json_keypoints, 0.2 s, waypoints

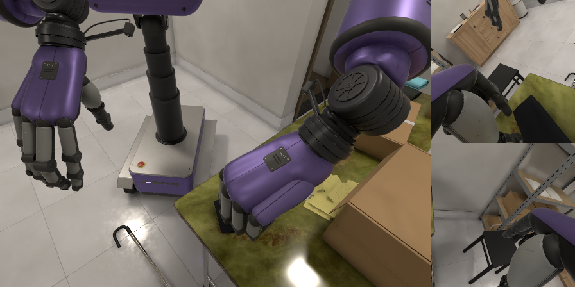R 751 36 914, 0 0 -100, 100 0 0, 168, tips 26 -18 216, 37 182 218, 7 183 219, -22 184 213, -49 181 180. L 851 435 850, 0 0 -100, -37 93 0, 32, tips 34 -32 218, 37 -104 220, 10 -76 130, -17 -71 117, -37 -68 105. Camera 1140 380 1355, -71 -5 -71, -9 100 1
{"right": {"points": [750.7, 35.6, 1034.2, 656.6, 35.5, 914.3, 844.6, 35.7, 914.1], "thumb": [26.2, -18.5, 216.2], "index": [36.9, 182.3, 218.3], "middle": [6.9, 183.1, 219.3], "ring": [-21.9, 183.8, 212.8], "little": [-49.1, 180.7, 180.0]}, "left": {"points": [851.5, 435.3, 969.8, 842.0, 459.0, 849.7, 861.0, 411.0, 849.9], "thumb": [33.9, -32.3, 218.0], "index": [36.9, -103.8, 219.6], "middle": [10.4, -76.3, 129.8], "ring": [-17.2, -70.8, 116.8], "little": [-37.4, -68.0, 104.6]}}

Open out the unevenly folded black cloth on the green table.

{"left": {"points": [841.2, 433.4, 962.1, 840.0, 459.8, 842.3, 858.8, 412.0, 842.6], "thumb": [33.9, -32.4, 218.0], "index": [36.9, -103.7, 219.6], "middle": [10.4, -76.3, 129.7], "ring": [-17.3, -70.9, 116.7], "little": [-37.0, -68.4, 104.1]}}
